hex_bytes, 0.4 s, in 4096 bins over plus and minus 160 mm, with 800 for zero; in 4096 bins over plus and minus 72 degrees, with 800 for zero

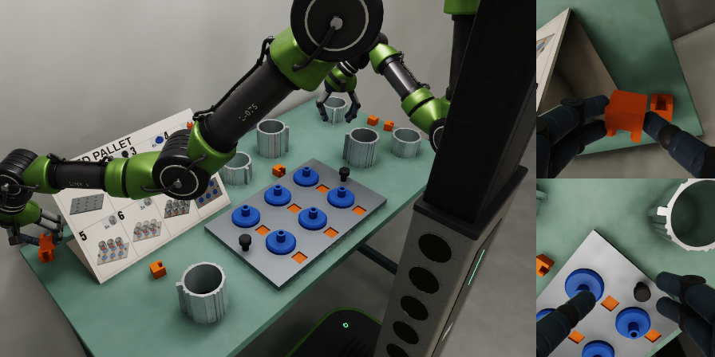R 204 660 1127, 1 100 0, 100 -1 3, 49, tips 0 -34 146, 12 33 147, -12 33 147. L -527 747 712, 14 96 25, -96 19 -20, 25, tips 0 21 144, 12 -21 146, -12 -22 146. Base. Camera 864, 0 62 78, 100 0 0

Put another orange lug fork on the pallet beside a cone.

A4C9849057D37E18CB9BD80080080080080080080080080097666E4B37C28616F0EAC800800800800800800800800800800800800
